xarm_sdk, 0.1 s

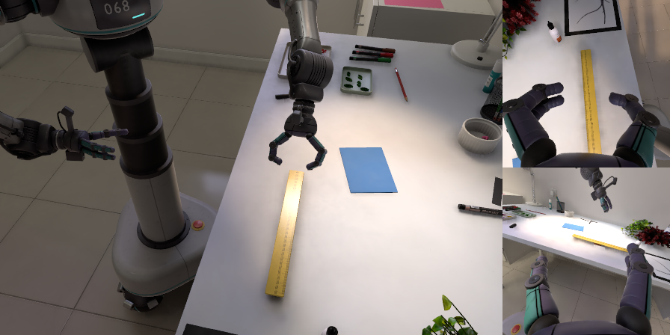R 255 -107 152, 53 84 -7, 82 -50 28, 83, tips 0 -50 96, 8 49 97, -8 49 97. L 512 126 170, 48 -49 -73, -80 -59 -12, 45, tips 0 29 84, 8 -27 85, -8 -27 85. Camera 884 -207 664, -59 39 -71, 55 84 0
right.set_servo_cartesian([255.3, -107.5, 151.6, 104.2, -73.3, 134.0])
right.set_gripper_position(850)
right.move_thumb(0.0, -49.8, 96.1)
right.move_index(7.6, 49.0, 96.9)
right.move_middle(-7.6, 49.0, 96.9)
left.set_servo_cartesian([512.3, 125.8, 169.8, -170.6, -42.2, -59.6])
left.set_gripper_position(457)
left.move_thumb(0.0, 28.8, 84.4)
left.move_index(7.6, -27.3, 85.1)
left.move_middle(-7.6, -27.3, 85.1)

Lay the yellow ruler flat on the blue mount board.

right.set_servo_cartesian([255.4, -107.5, 132.5, 104.1, -73.3, 134.1])
left.set_servo_cartesian([512.1, 125.9, 150.5, -170.7, -42.2, -59.6])
left.set_gripper_position(461)
left.move_thumb(0.0, 29.4, 84.7)
left.move_index(7.6, -27.3, 85.0)
left.move_middle(-7.6, -27.3, 85.0)
